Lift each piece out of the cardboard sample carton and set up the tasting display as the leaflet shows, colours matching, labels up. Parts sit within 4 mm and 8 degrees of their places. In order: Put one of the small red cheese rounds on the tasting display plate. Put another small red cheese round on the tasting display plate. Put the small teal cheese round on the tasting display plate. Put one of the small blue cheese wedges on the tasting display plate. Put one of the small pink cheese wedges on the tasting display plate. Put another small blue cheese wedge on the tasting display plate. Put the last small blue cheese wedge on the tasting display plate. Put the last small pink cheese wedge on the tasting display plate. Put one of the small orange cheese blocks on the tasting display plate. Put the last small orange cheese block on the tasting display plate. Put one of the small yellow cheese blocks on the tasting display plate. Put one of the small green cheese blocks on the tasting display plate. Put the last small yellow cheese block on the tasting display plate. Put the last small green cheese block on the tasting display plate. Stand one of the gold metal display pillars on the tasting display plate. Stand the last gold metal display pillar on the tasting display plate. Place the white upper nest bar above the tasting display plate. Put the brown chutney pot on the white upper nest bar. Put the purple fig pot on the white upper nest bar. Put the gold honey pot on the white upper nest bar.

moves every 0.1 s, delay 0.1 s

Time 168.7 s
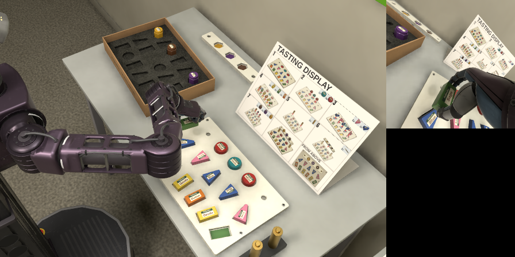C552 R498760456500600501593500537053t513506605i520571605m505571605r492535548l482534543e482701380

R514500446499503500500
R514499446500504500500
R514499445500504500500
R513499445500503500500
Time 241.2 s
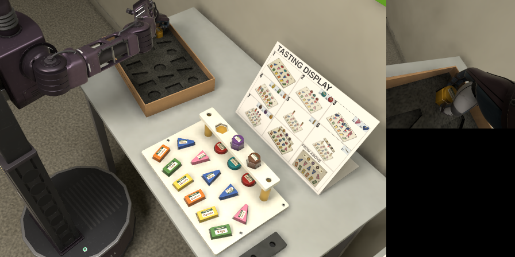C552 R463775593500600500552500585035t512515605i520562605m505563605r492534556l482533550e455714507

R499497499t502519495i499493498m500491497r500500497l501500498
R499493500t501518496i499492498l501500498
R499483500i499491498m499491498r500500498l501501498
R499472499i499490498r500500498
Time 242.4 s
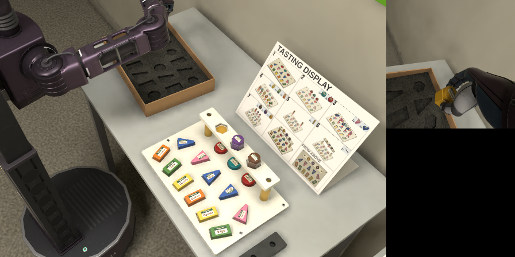C552 R472742571501600500551499586031t512517604i520561605m505561605r492534549l482534544e473694484

R521498446e519496447
R521499446499499501500
R521500446499499501500r499501499l500501499
R521500446
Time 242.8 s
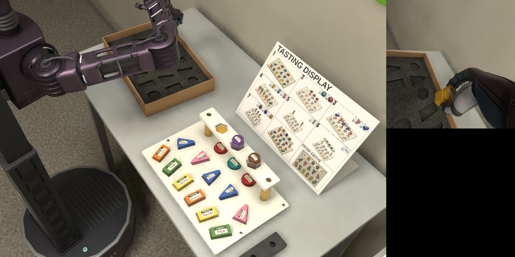C552 R480741552501600500550499587031t512517604i520561605m505561605r492534548l482535543e478693467

R521500446499499500500
R521500447499498500500
R521500447e495504447
R521500447e491503446
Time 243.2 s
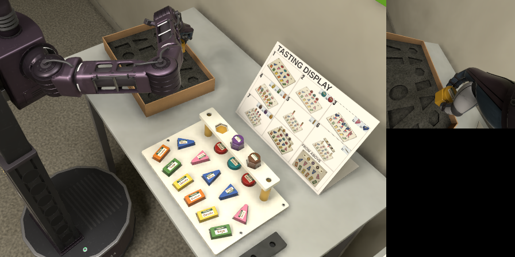C552 R491742527501600500548500588031t512517604i520561605m505561605r491535547l482535543e479695439

R521500447500499500500e488504451
R521500447
R521499447499499500500
R521499447499499500500
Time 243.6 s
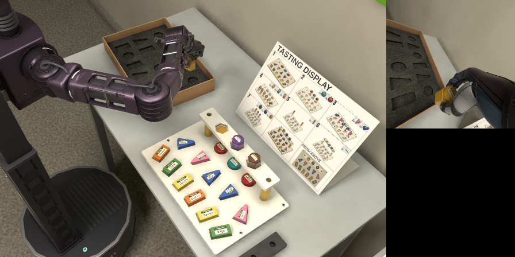C552 R499742508501600501547499588031t512517604i520561605m505561605r491535547l482535543e475697423

R522499447
R522499447
R521499448499499500500
R521500449
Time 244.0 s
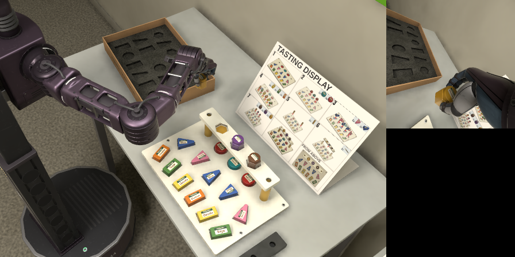C552 R508741486501600500546499589031t512517604i520561605m505561605r491535547l482535543e467700408

R521500448500499500500
R521500448500499500500
R521500449
R520501452499499500500
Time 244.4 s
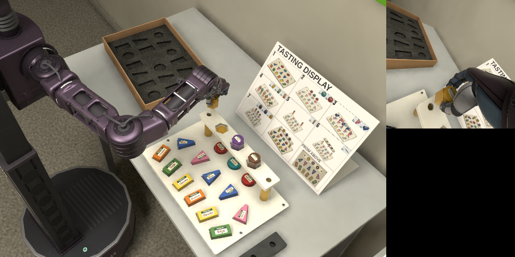C552 R517742464501600501545499590031t512517604i520561605m505561605r491535547l482535543e460702398

R516505461
R511508473t500518496r500501499
R505509487
R501507496
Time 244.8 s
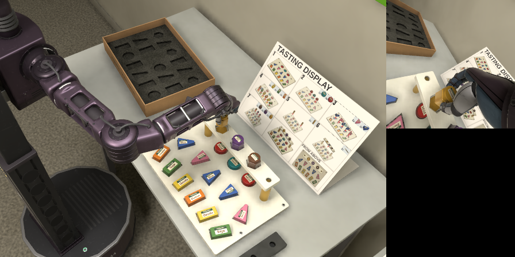C552 R523745449500600500544500590031t512517604i520561605m505561605r491536547l482535543e457703395

R499506501
R499505501
R499503501
hold
